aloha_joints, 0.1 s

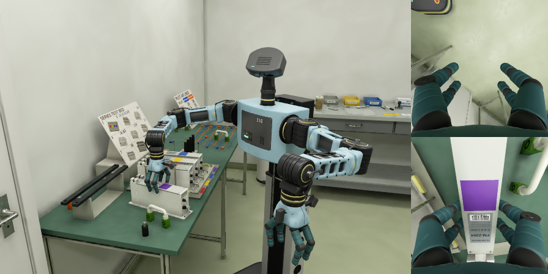R joints 81 38 -85 89 83 -89 22, 518 -165 106, 0 0 -100, 88 48 0, 51, tips 18 -33 130, 19 34 131, -19 34 131, -19 -33 131. L joints 93 76 -84 74 88 -97 -93, 470 536 201, 3 0 -100, 1 100 0, 69, tips 19 42 131, 19 -43 131, -19 -43 131, -19 42 131. Torso joints 730. Base. Camera 1026 1019 725, -51 -81 -30, -84 54 -1
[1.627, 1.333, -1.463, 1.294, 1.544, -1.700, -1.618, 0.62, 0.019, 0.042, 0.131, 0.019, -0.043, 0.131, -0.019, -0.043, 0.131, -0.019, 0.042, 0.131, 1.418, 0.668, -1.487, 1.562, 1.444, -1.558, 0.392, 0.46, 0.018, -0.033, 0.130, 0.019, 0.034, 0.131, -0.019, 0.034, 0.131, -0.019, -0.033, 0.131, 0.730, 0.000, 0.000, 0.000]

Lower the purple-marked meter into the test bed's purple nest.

[1.628, 1.341, -1.462, 1.303, 1.545, -1.701, -1.618, 0.62, 0.019, 0.042, 0.132, 0.019, -0.043, 0.131, -0.019, -0.043, 0.131, -0.019, 0.042, 0.131, 1.523, 0.671, -1.450, 1.578, 1.527, -1.659, 0.404, 0.32, 0.018, -0.002, 0.120, 0.019, -0.014, 0.109, -0.019, -0.014, 0.109, -0.019, 0.014, 0.109, 0.730, 0.000, 0.000, 0.000]
